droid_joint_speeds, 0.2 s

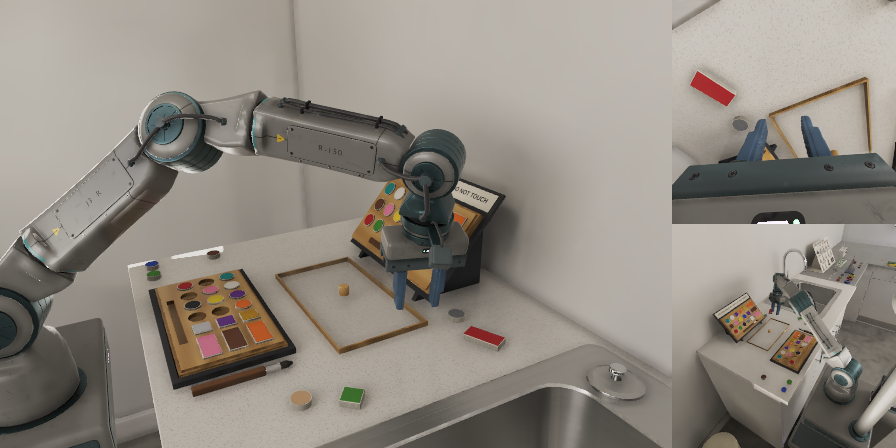R joints 9 46 -39 63 39 86 -118, 622 -256 64, 5 22 -97, -95 30 1, 42. Torso joints 430. Base. Camera 248 -815 447, 38 85 -36, 91 -42 -4

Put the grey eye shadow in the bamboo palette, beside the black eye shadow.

[0.42, 0.67, 0.27, -1.32, 0.18, 0.44, 0.29, 0.64, 0.000, 0.000, 0.000, 0.00]
